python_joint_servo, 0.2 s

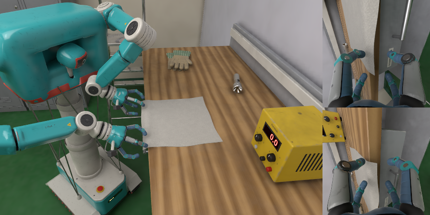R joints 61 40 -80 104 15 -36 -71, 514 -16 818, 59 60 -54, -78 22 -59, 68, tips 0 -41 123, 41 0 123, 0 41 123, -41 0 123. L joints 100 6 -120 118 -109 104 49, 337 159 816, 59 60 -55, 23 -77 -59, 68, tips 0 41 123, 41 0 123, 0 -41 123, -41 0 123. Torso joints 402. Camera 935 -406 1413, -51 62 -60, 77 64 0
right.servo_j([1.068, 0.694, -1.400, 1.816, 0.255, -0.628, -1.235])
right.gripper.move(0.068)
right.move_thumb(0.000, -0.041, 0.123)
right.move_index(0.041, 0.000, 0.123)
right.move_middle(0.000, 0.041, 0.123)
right.move_ring(-0.041, 0.000, 0.123)
left.servo_j([1.740, 0.103, -2.090, 2.063, -1.909, 1.808, 0.852])
left.gripper.move(0.068)
left.move_thumb(0.000, 0.041, 0.123)
left.move_index(0.041, 0.000, 0.123)
left.move_middle(0.000, -0.041, 0.123)
left.move_ring(-0.041, 0.000, 0.123)
torso.move(0.402)

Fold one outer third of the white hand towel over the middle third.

right.servo_j([1.091, 0.641, -1.407, 1.739, 0.274, -0.607, -1.242])
left.servo_j([1.776, 0.127, -2.145, 2.074, -1.923, 1.740, 0.846])
torso.move(0.403)
